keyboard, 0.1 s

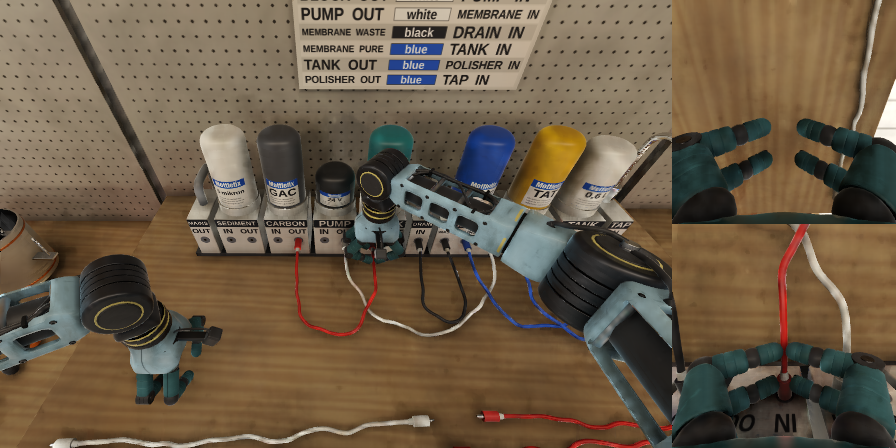R 78 523 419, 0 100 2, -100 0 1, 1, tips 19 -8 109, 19 9 110, -19 13 108, -19 -12 108. L -248 530 194, 1 100 -1, -1 -1 -100, 21, tips 19 18 109, 19 -19 109, -19 -19 109, -19 18 109. Base. Head 0 45. Camera 569, 0 71 70, 100 0 0

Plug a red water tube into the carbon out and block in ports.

R> w2 x1
